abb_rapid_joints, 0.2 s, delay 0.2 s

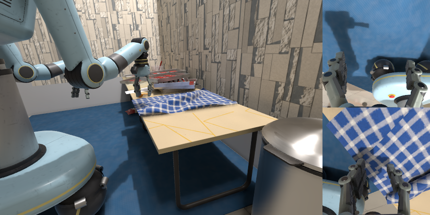R joints 28 0 104 2 -110 -16, 490 -235 388, 0 3 -100, 28 -96 -3, 43. L joints 31 0 90 0 -114 0, 465 241 342, -24 0 -97, 0 -100 0, 104. Torso joints 75. Camera -158 -704 582, 82 47 -32, 48 -88 -7
T_ROB_R: MoveAbsJ [27.9,0.2,104.2,2.2,-110.1,-15.7], vmax, fine, tool0;
T_ROB_R: g_MoveTo 43.2;
T_ROB_L: MoveAbsJ [31.4,0.1,90.2,0.3,-113.6,0.0], vmax, fine, tool0;
T_ROB_L: g_MoveTo 104.0;
Set_torso [74.8];

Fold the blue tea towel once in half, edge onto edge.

T_ROB_R: MoveAbsJ [27.6,1.8,99.7,3.8,-105.4,-13.4], vmax, fine, tool0;
